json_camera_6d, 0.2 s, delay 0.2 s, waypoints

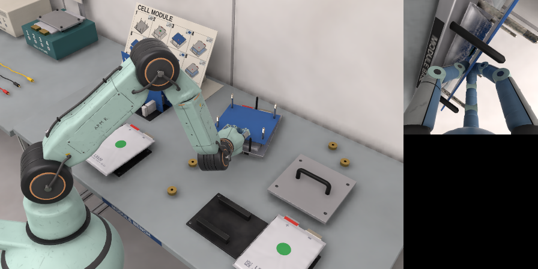R 128 -7 1418, 38 -30 88, 13 -92 -37, 0, tips 0 -10 147, 4 5 146, -5 5 145. Base. Camera 991, -2 -75 -66
{"arm": {"position": [0.128, -0.007, 1.418], "rotation": [-0.917, -0.255, 0.306, 0.133, -0.920, -0.369], "gripper": 0.000, "thumb": [0.000, -0.010, 0.147], "index": [0.004, 0.005, 0.146], "middle": [-0.005, 0.005, 0.145]}, "base": [0.000, 0.000, 0.000]}

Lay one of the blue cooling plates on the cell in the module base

{"arm": {"position": [0.128, -0.007, 1.418], "rotation": [-0.918, -0.254, 0.305, 0.128, -0.917, -0.377], "gripper": 0.011, "thumb": [0.000, -0.014, 0.146], "index": [0.012, 0.006, 0.147], "middle": [-0.012, 0.006, 0.147]}, "base": [-0.001, 0.000, 0.000]}
